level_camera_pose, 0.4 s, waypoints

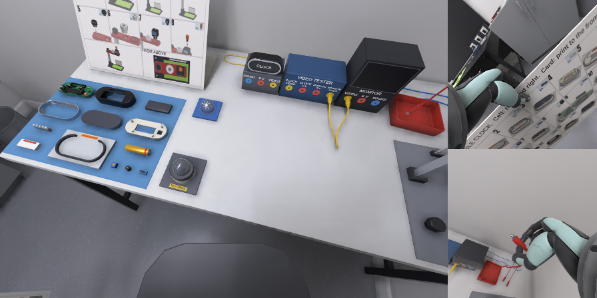R 453 -25 329, -6 99 15, 51 -10 86, 2, tips 15 28 90, 16 47 91, 5 38 53. L -632 537 -303, 1 100 -1, 100 -1 -1, 0, tips 13 -38 103, 17 -48 105, 4 -47 105. Base. Head 0 49. Camera 1269, 0 88 48, 100 0 0
R613494332494599515551490586002t500500500i500500500m500500500 L342634174501600499600499499000t500500500i500500500m500500500 B500500500 E500500

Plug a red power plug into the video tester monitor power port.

R613494332494599515551491586000t501505498i501495498 Lt502475486i500519490m500509495 B516621499
